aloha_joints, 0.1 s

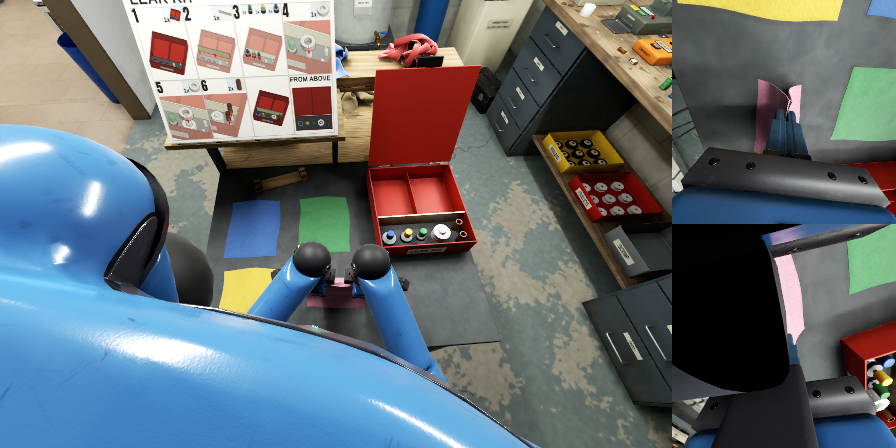R joints -50 2 111 -1 -107 -61, 324 71 86, 7 6 -100, 93 36 9, 3. L joints -15 -26 135 -4 -106 -54, 280 176 85, 8 5 -100, 93 36 9, 3. Torso joints 716. Base. Head 26 60. Camera 90 30 825, 45 22 -87, 44 -90 0
[-0.271, -0.446, 2.355, -0.070, -1.842, -0.948, 0.03, -0.876, 0.031, 1.940, -0.017, -1.876, -1.070, 0.03, 0.716, 0.000, 0.000, 0.000, 0.451, 1.049]

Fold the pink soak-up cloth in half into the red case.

[-0.291, -0.399, 2.384, -0.104, -1.865, -1.049, 0.03, -0.860, 0.015, 2.019, -0.049, -1.887, -0.997, 0.05, 0.716, 0.000, 0.000, 0.000, 0.449, 1.050]
